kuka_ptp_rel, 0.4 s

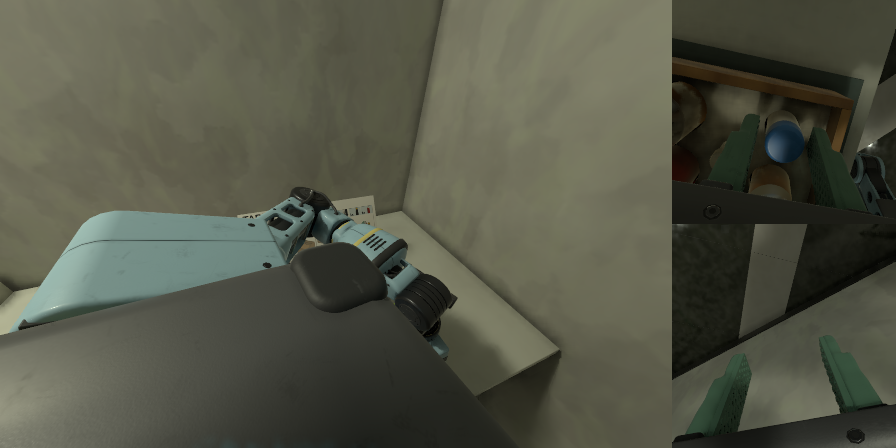R joints 49 108 -38 128 99 -83 51, 271 -474 265, 8 -4 -100, 42 91 -1, 55. L joints 76 55 -92 132 58 -80 -110, 331 211 78, 17 -3 -98, -16 -99 0, 39. Torso joints 517. Base. Head 62 35. Camera 53 78 609, 39 72 -57, 88 -47 0

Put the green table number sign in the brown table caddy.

L: PTP_REL {A1 0.72, A2 -0.08, A3 0.53, A4 0.45, A5 1.03, A6 -0.75, A7 0.16}
L: GRIP(36.5)
